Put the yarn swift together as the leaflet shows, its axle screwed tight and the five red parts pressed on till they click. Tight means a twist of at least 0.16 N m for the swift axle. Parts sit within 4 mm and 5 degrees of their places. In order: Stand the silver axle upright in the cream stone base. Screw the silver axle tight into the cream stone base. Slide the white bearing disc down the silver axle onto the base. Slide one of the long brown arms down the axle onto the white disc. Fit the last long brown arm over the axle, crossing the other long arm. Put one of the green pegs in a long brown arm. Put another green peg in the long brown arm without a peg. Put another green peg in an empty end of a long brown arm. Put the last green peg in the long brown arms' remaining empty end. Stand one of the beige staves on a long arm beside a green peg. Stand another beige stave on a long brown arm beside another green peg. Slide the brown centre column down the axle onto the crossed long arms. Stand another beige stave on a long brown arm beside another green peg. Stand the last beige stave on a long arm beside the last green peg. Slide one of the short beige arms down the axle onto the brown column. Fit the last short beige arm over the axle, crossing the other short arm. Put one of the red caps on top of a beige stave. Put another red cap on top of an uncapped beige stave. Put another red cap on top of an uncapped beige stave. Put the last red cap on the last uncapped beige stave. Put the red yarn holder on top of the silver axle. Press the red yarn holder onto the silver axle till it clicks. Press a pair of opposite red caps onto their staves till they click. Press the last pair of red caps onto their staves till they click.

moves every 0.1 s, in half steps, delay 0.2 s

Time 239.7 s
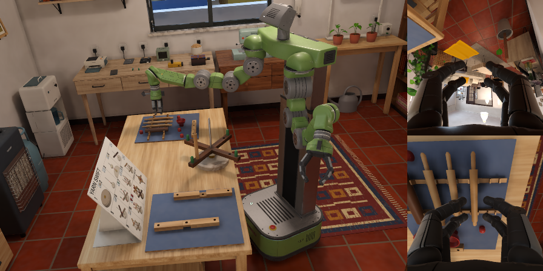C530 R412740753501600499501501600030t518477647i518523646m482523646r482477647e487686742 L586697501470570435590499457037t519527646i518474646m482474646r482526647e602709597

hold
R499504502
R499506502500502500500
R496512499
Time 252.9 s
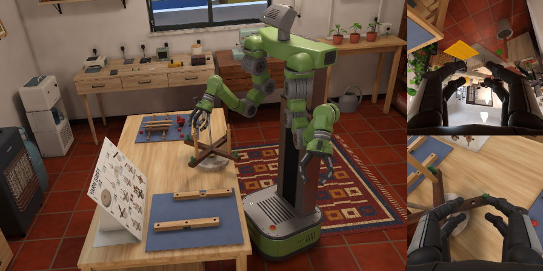C530 R470719661457580460441509580039t518472647i518527647m482527647r482473647e544723718 L586697501470570435590499457037t519527646i518474646m482474646r482526647e602709597

R399528590528538478500
R398528594522538479500
R398524597517538480500
R398518597512536479500
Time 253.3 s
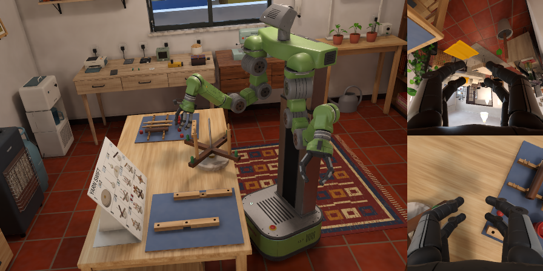C530 R447726682466594489468499595039t518472647i518527647m482527647r482473647e529712715 L586697501470570435590499457037t519527646i518474646m482474646r482526647e602709597

R397508596506532477500
R395502595503530475500
R398506587501526474500
R403512576499522474500
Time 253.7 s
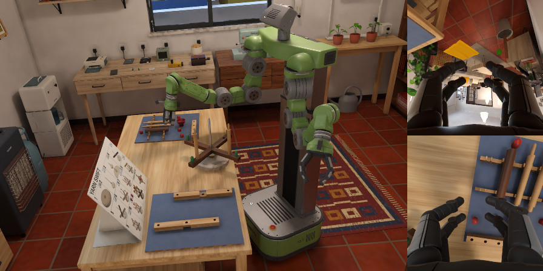C530 R428728699481598498487499599039t518472647i518527647m482527647r482473647e508700717 L586697501470570435590499457037t519527646i518474646m482474646r482526647e602709597

R421526562499518477500
R447542543500514483500
R470552525501508491500
R486550512
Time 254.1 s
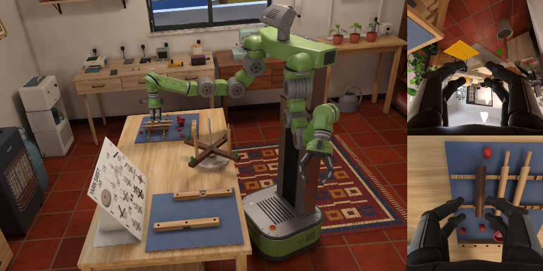C530 R412735712501600500501500600039t518472647i518527647m482527647r482473647e488687721 L586697501470570435590499457037t519527646i518474646m482474646r482526647e602709597

R496534505
R500516503
R499504502500500500500
R499502502500500500500
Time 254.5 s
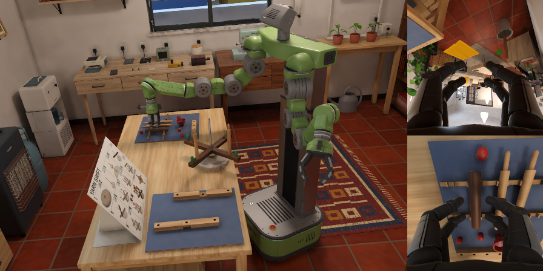C530 R411740712500600500502500600039t518472647i518527647m482527647r482473647e487689722 L586697501470570435590499457037t519527646i518474646m482474646r482526647e602709597

hold
R502508504
R501516506
R500524507
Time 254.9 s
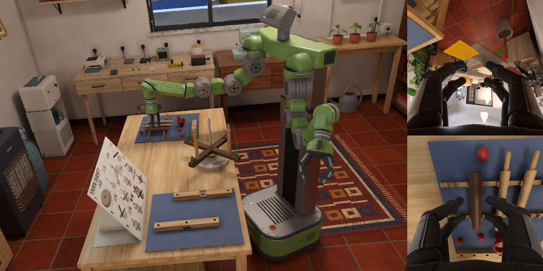C530 R411741712500600500502500600039t518472647i518527647m482527647r482473647e487689722 L586697501470570435590499457037t519527646i518474646m482474646r482526647e602709597

R499526504
R499526504
R500524503
R499518504
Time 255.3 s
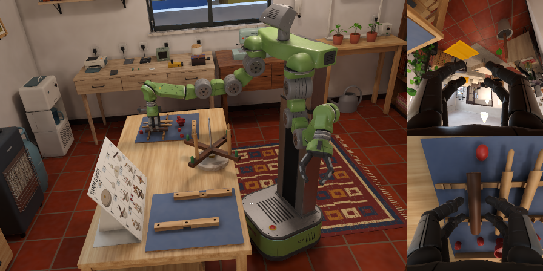C530 R411746713501600500502500600039t518472647i518527647m482527647r482473647e487692722 L586697501470570435590499457037t519527646i518474646m482474646r482526647e602709597

R500508503
hold
hold
hold
R500502503
